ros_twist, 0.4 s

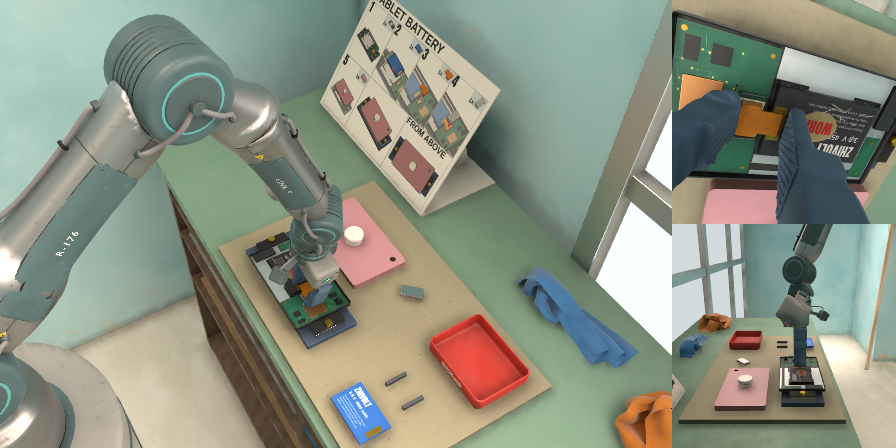R 546 -72 859, 10 25 -96, 37 89 27, 32. Base. Camera -26 -591 1885, 52 40 -75, 61 -80 -1

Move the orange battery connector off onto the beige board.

twist: {linear: {x: 0.000, y: 0.001, z: -0.009}, angular: {x: 0.00, y: 0.00, z: 0.00}}
gripper: {position: 0.032}
cmd_vel: {linear: {x: 0.000, y: 0.000}, angular: {z: 0.000}}
